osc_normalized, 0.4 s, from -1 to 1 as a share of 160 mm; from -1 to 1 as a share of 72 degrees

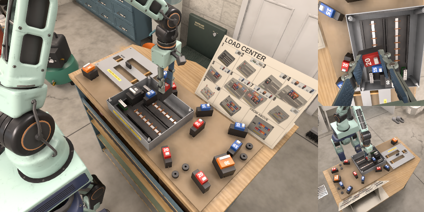R 510 28 180, 0 -1 -100, -99 -16 1, 37. Base. Camera 80 -432 774, 43 50 -75, 75 -66 -1

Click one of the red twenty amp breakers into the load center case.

[-0.086, 0.278, -0.151, 0.003, 0.004, -0.105, 0.63, 0.000, 0.000, 0.000]
